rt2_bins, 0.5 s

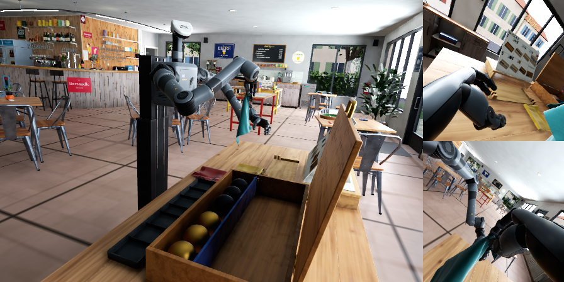R 491 22 371, -5 44 -90, -13 89 44, 0, tips 18 47 120, 25 59 125, 6 54 124, -13 51 121. L 535 227 145, 2 -92 -39, -100 -2 0, 56, tips 17 -10 123, 27 -83 124, 6 -83 125, -16 -83 121. Base. Camera 848 -1445 495, -34 90 -26, 93 37 6

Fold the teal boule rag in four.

0 122 130 128 114 126 181 255 128 128 128 128 128 128 128 128 128 128 128 128 132 125 128 125 128 119 110 128 127 128 128 128 128 128 128 128 128 129 128 128 128 128
